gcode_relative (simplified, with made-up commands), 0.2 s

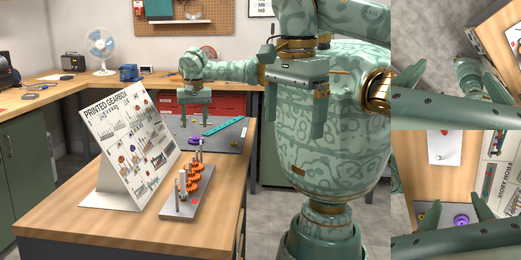R 401 -245 136, 1 0 -100, 91 -41 0, 57. L 486 305 295, 0 0 -100, 0 -100 0, 110. Base. Camera 932 771 490, -44 -84 -31, -88 47 -3

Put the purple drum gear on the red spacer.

T1 G91 G1 X-23.7 Y-42.0 Z0.1 A0.2 B0.1 C-5.1 S57.5
